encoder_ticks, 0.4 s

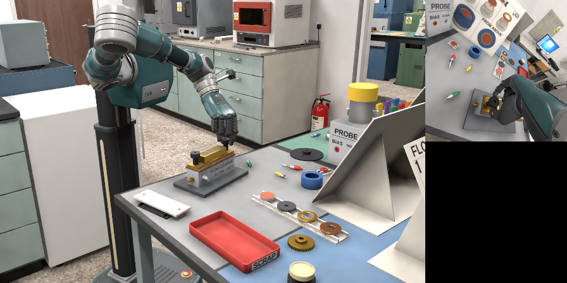R joints 122 32 -120 131 -112 81 -59, 450 -67 112, 0 0 -100, 93 -37 0, 15, tips 11 27 124, 19 69 126, 7 43 72, -9 40 65, -21 39 58. Torso joints 655. Base. Camera 1084 -1032 524, -54 77 -34, 82 57 -2
3432,2409,677,3539,778,2968,1382,15,11,27,124,19,69,126,7,43,72,-9,40,65,-21,39,58,655,0,0,2048

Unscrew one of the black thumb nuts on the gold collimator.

3432,2409,678,3539,778,2968,1381,0,16,43,121,17,53,123,7,43,72,-9,40,64,-21,39,57,655,0,0,2048
